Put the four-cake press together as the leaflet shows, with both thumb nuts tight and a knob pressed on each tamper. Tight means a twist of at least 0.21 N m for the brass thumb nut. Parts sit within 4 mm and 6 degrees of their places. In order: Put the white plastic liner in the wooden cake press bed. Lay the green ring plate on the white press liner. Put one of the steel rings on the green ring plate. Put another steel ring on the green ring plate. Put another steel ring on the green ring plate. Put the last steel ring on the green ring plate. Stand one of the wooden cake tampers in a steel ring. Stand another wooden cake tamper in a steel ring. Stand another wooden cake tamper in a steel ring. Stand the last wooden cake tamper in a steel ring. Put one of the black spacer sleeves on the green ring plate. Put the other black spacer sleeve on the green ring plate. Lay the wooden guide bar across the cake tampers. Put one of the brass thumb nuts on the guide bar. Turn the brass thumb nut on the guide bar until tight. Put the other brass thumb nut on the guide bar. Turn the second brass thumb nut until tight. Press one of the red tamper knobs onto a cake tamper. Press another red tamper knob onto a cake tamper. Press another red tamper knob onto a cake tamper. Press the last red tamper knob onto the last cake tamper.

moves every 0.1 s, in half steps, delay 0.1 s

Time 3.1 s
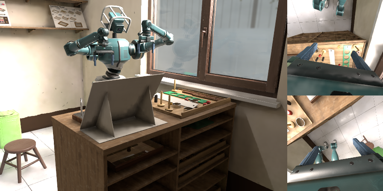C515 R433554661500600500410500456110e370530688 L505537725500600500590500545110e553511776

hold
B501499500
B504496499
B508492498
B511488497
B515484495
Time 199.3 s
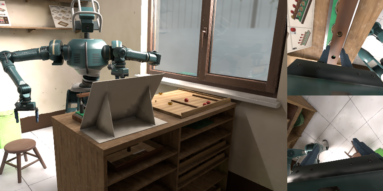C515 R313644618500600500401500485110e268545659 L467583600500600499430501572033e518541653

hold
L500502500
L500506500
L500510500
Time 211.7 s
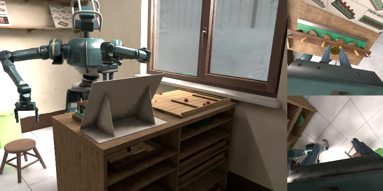C515 R313644618500600500401500485110e269544658 L450575580500600501432501427027e499534634

L421500438499498501500
L419500442
L425500448
L433502451499498499500
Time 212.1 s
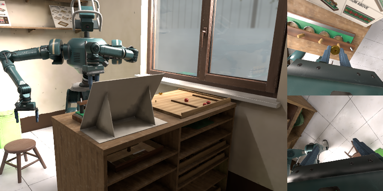C515 R313644618500600500401500485110e269544658 L433575567500600501433501426027e479532624

L447508456
L460514467
L479524478499500501500
L493530490
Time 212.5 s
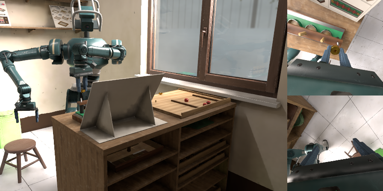C515 R313644618500600500401500485110e269544658 L420577558501600501434501425027e459531621

L502528496
L501522499
L500512500
hold
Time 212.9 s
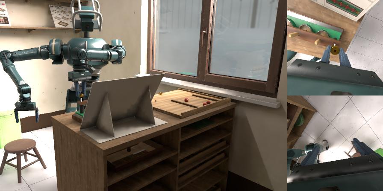C515 R313644618500600500401500485110e269544658 L420583556500600500434500425027e457533621

hold
hold
L500500500
hold
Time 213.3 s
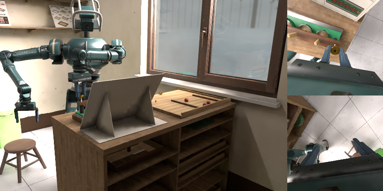C515 R313644618500600500401500485110e269544658 L420583556500600500434500425027e458534621

L501500499
hold
L500500500
hold
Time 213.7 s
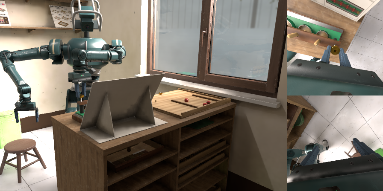C515 R313644618500600500401500485110e269544658 L420583556500600500434500425027e457534621

hold
hold
L501500499
L503500497
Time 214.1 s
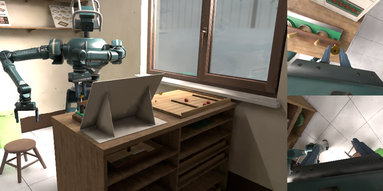C515 R313644618500600500401500485110e269544658 L420583556500600500434500425027e457534621

hold
L500502497
hold
L499504499
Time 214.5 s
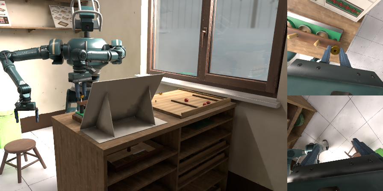C515 R313644618500600500401500485110e269544658 L420583556500600500434500425027e457534621

L500504500
L500500500
hold
hold
